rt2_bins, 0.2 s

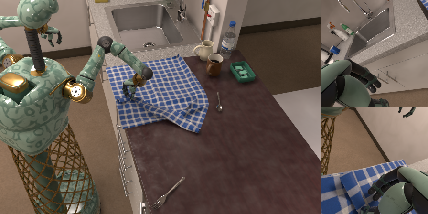R 288 -286 20, -11 -2 -99, 30 95 -5, 22, tips 13 22 104, 18 57 105, 4 55 105. L 345 191 102, 0 0 -100, -98 17 0, 22, tips 13 -22 105, 18 -57 106, 4 -57 106. Camera -709 -927 1173, 63 30 -72, 48 -88 5

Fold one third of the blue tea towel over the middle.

0 134 134 127 128 128 128 191 128 128 128 128 128 128 128 128 128 128 128 128 128 128 128 184 128 128 128 128 128 128 128 128 128
